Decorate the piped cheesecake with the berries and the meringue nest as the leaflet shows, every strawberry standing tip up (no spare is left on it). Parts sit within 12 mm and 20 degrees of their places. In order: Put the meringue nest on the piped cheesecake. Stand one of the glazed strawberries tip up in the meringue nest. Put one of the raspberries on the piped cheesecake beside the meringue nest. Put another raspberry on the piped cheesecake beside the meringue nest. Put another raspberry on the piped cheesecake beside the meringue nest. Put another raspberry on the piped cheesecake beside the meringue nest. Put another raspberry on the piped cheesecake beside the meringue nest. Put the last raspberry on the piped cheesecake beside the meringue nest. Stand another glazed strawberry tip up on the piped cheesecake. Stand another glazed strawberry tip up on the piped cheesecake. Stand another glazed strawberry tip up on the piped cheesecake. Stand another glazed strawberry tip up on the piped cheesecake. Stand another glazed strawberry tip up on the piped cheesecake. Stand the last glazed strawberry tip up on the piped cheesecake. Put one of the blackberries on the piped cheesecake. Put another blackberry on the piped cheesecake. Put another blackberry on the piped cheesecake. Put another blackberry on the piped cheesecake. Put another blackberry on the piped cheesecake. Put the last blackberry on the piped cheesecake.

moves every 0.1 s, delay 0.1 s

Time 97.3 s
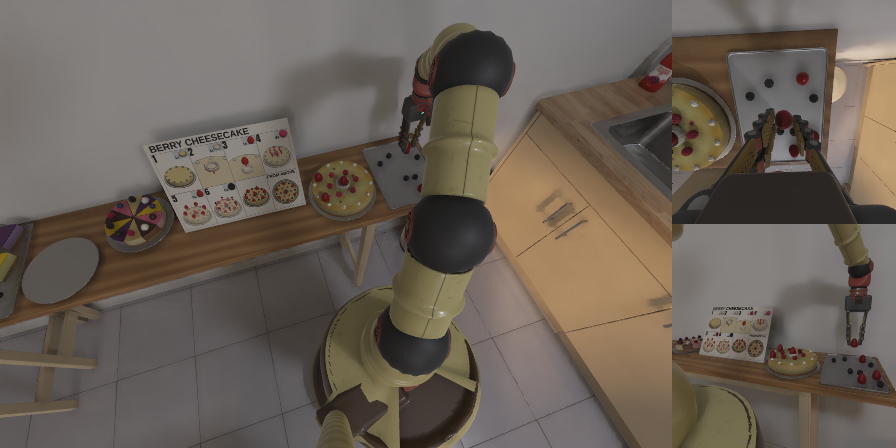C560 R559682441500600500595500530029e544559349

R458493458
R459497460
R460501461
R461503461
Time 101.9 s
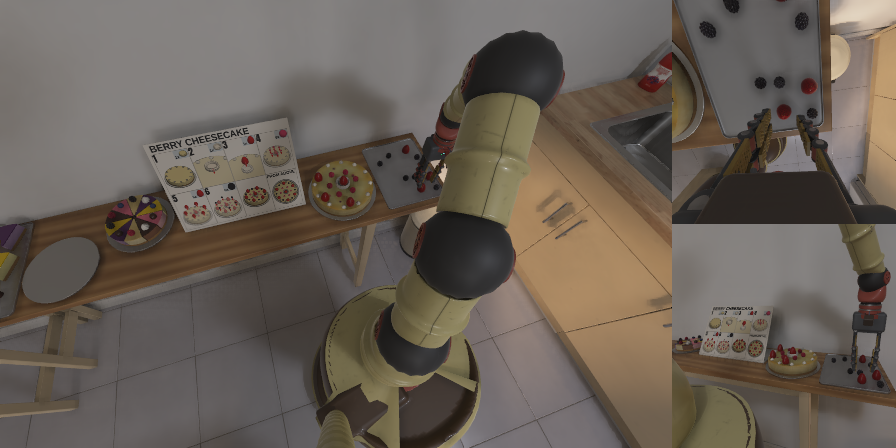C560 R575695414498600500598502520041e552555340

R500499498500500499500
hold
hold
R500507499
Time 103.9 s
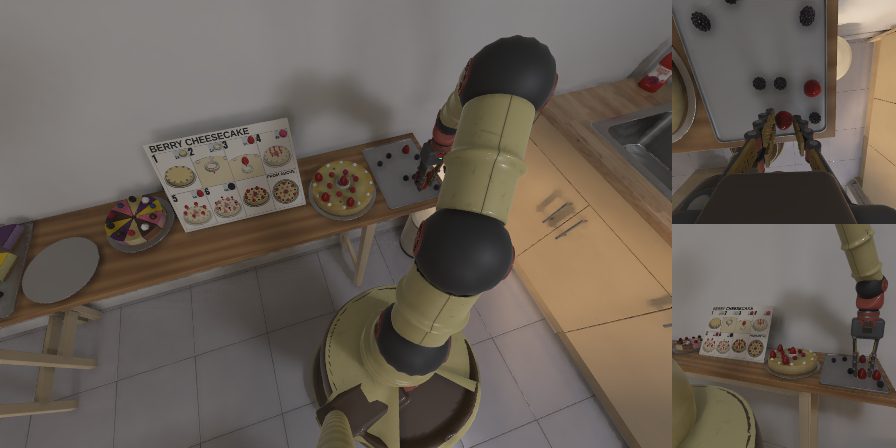C560 R575698413499600500597501523029e553557342

R500460499500495500500
R499474499499496500500
R499487500
R500494500500499500500
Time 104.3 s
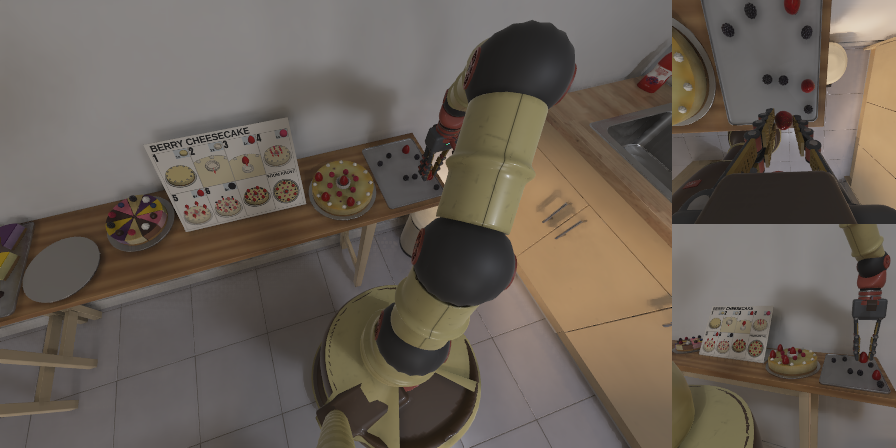C560 R575684414499600499596501530029e551550336

hold
hold
hold
hold
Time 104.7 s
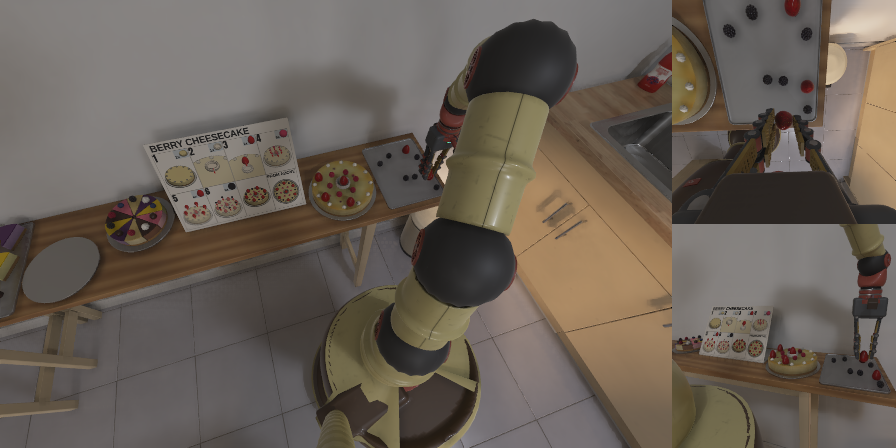C560 R575684414499600500595501530029e551550335

hold
R499498499
hold
R499498498
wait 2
R486494497
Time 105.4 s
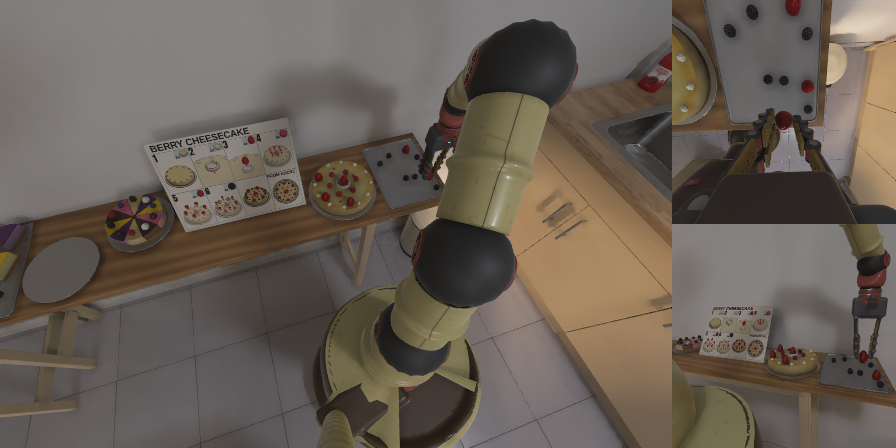C560 R575684414499600500595501530029e551550335

R470490495
R455491494
R447495494
R443499494
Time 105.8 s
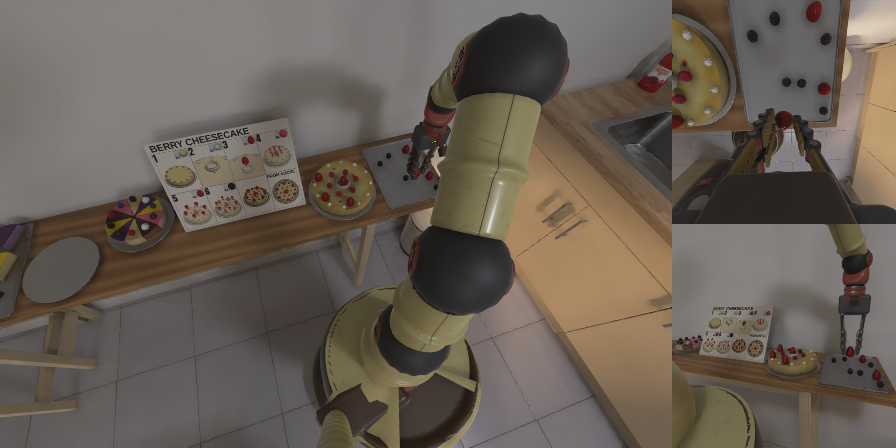C560 R562682412500600500595500530029e545547332

R443501493
R445503492
R447504492
R450506493
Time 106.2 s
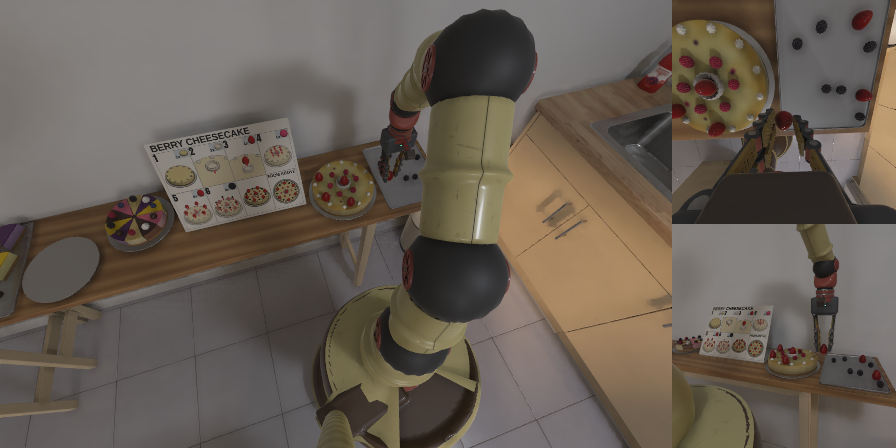C560 R539683410500600500595500530029e536545330

R457510494
R475517496
R492521498
R500519499
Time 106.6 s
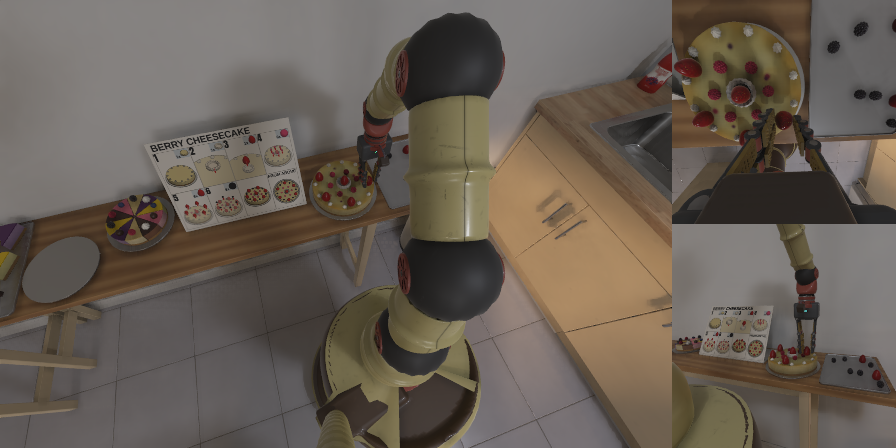C560 R525689408500600499595500530029e530546332

R501512500500500500514
R500506499500500500508
hold
hold
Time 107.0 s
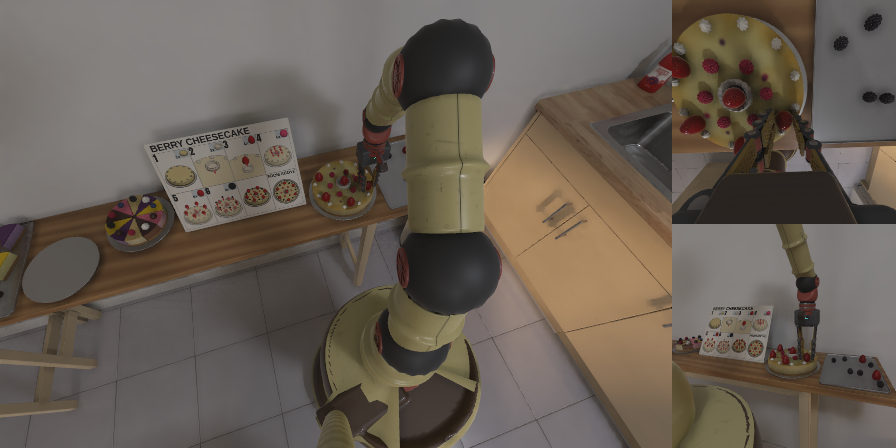C560 R525694408499600499595501530032e529549335

hold
hold
R500498499
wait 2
R500483499500500500504
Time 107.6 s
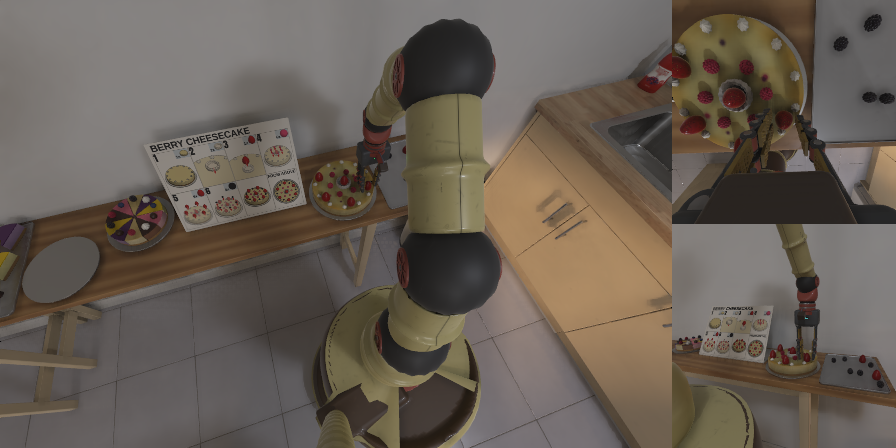C560 R525694408499600499595501530037e529549335

R501468500
R507457509
R515459518
R526470532
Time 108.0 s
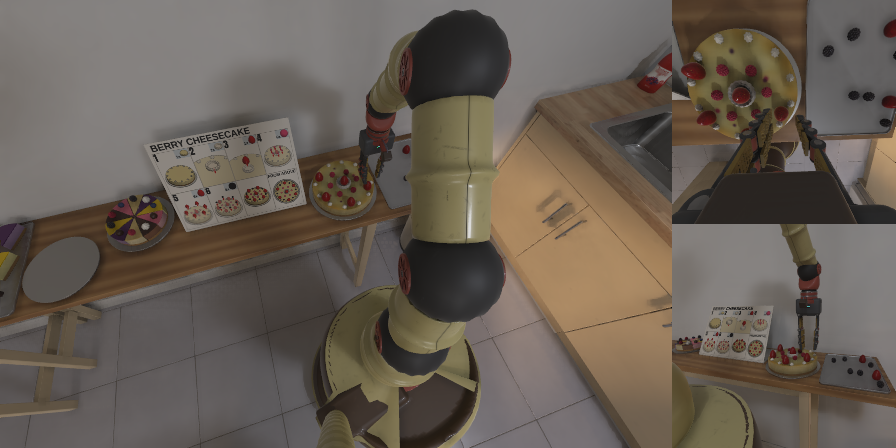C560 R527681411499600500595501530040e530545331

R534486540
R538500545
R538507547
R537513544
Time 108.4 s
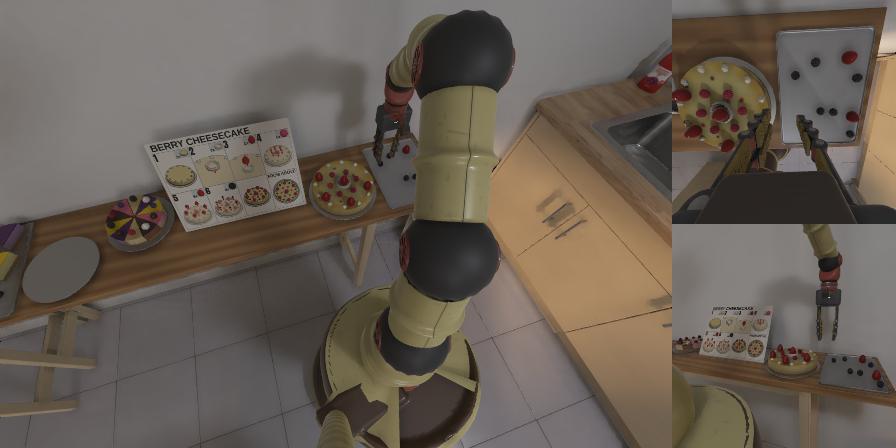C560 R540677428499600498595502530041e535549338

R535516541
R533519539
R532520539502500499500
R532523538
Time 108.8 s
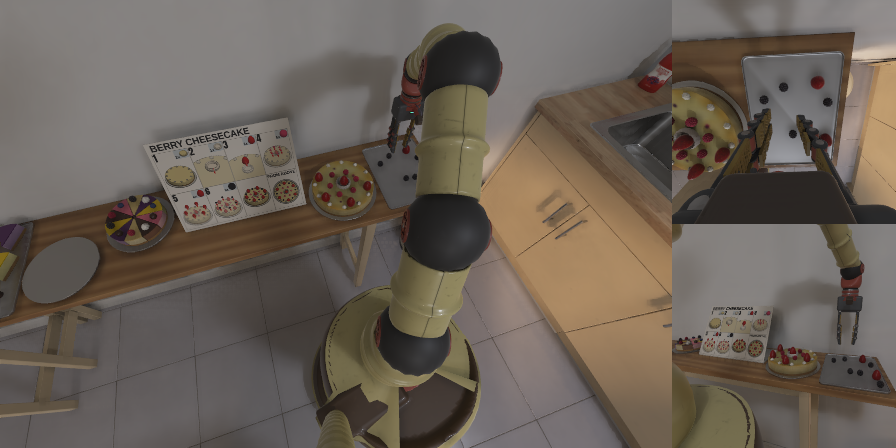C560 R554684445499600498595502530041e542562353

R531524536
R525521528
R517516520
R507508510
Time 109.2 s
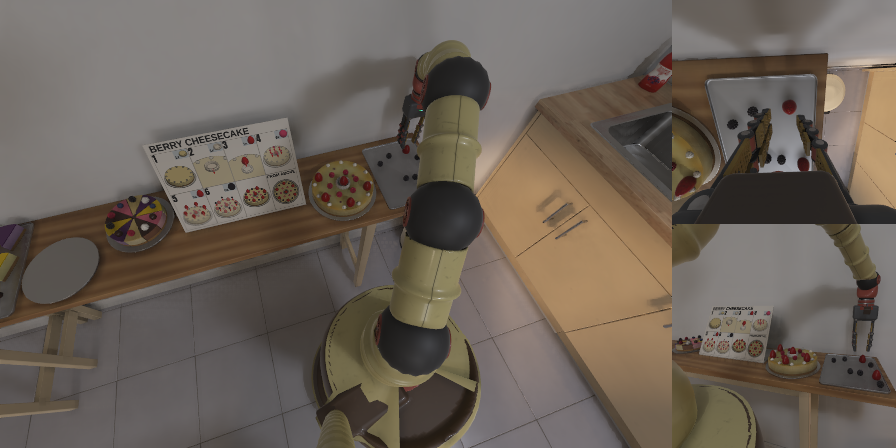C560 R565694459499600498595502530041e548577364

hold
hold
R500498498
hold
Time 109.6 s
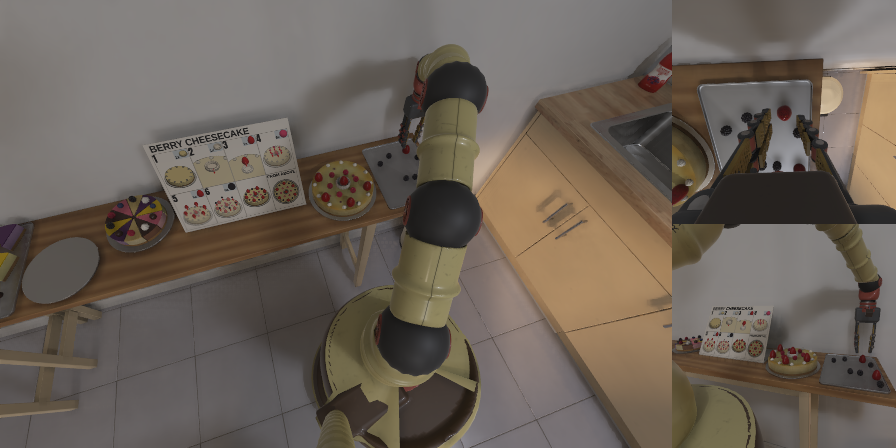C560 R566695461499600499595501530041e549580367

hold
hold
R500498499
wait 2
R500506499
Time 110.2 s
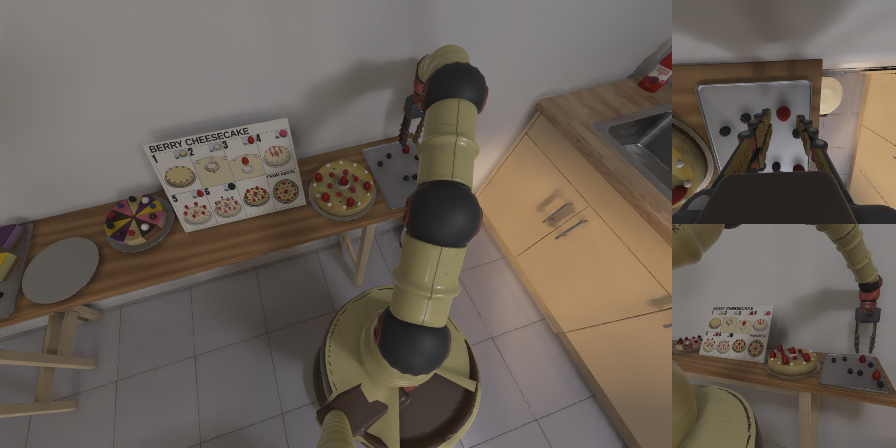C560 R567696461499600500595501530041e549581367

R500515498
R499519497
R499516498500500500490
R499510498
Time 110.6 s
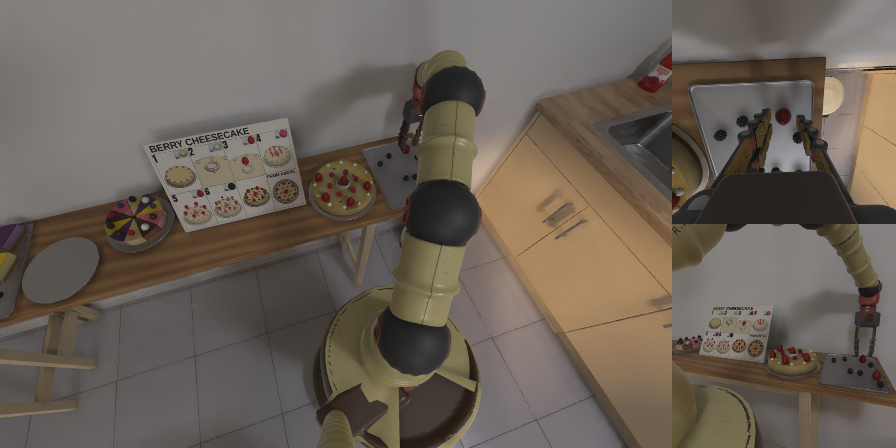C560 R567701461499600499595501530041e550584368

R499507498
hold
hold
hold
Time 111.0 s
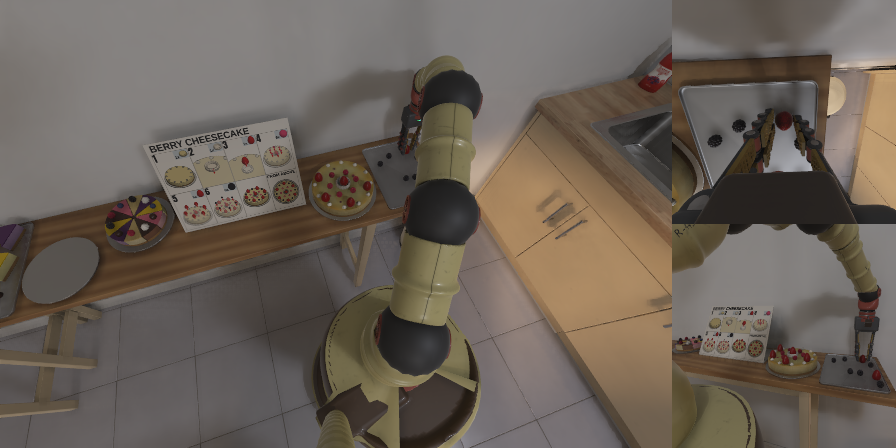C560 R566705461499600499595501530031e550586369

R499498499500500500494
hold
hold
hold
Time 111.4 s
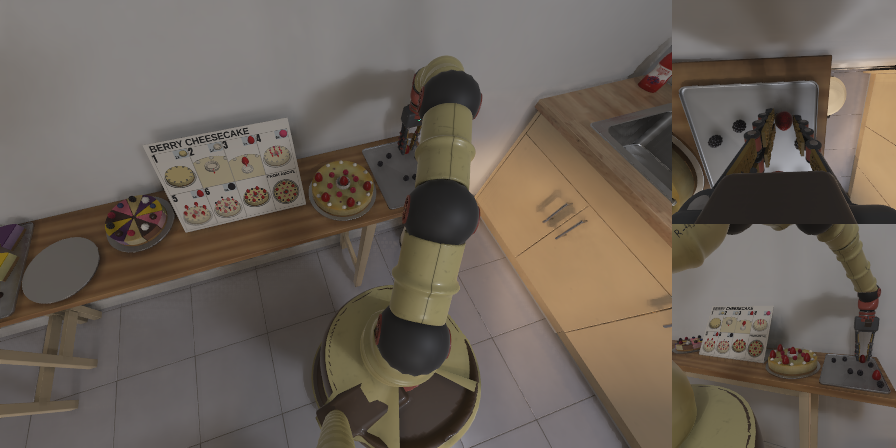C560 R566705461499600499595501530029e550586369

R500491499501500500495
R500479499
R501464498
R500454496
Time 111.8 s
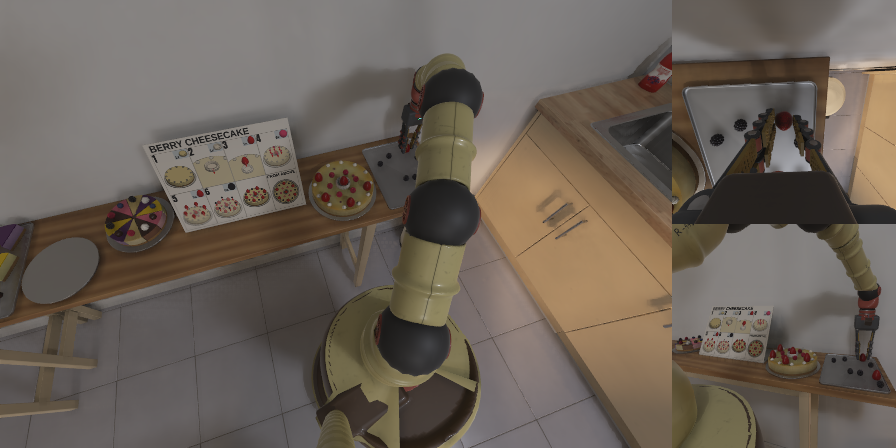C560 R566702461499600500595501530028e550584368

R500456496
R499467499499500500500
R499481500
hold
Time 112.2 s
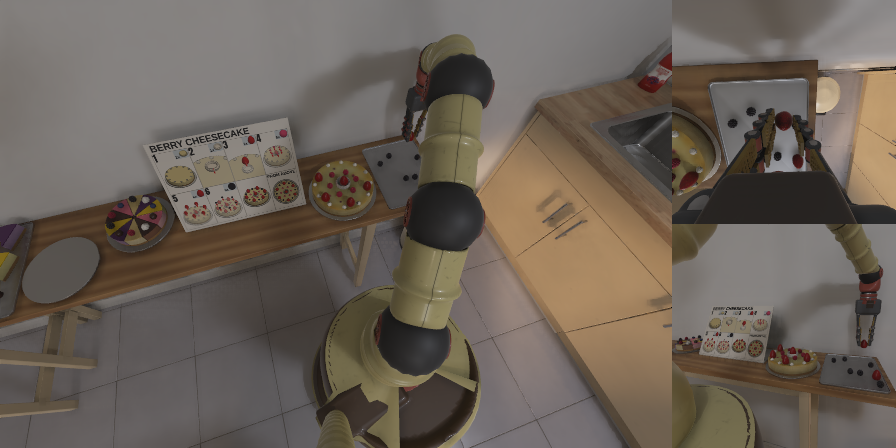C560 R567686461499600500595501530028e549576365

R499497499
hold
hold
hold
